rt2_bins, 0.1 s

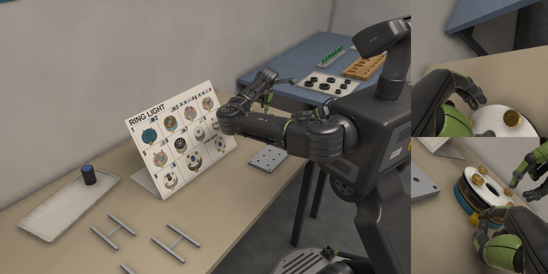R 412 -95 842, 26 19 -95, 77 55 32, 0, tips 33 78 94, 29 110 121, 5 40 64, -10 38 59, -22 38 55. L 539 -44 933, 0 0 -100, -81 58 0, 37, tips 15 -21 124, 23 -73 125, 6 -73 125, -10 -40 66, -21 -39 59. Base. Camera -379 850 1614, 71 -44 -55, -54 -84 -2

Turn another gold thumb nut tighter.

0 128 128 128 128 128 128 255 128 128 128 128 128 128 128 128 128 128 128 128 128 128 128 125 126 128 128 128 142 157 128 128 128 128 128 128 128 128 128 128 128 128 128 128 128 128 128 128
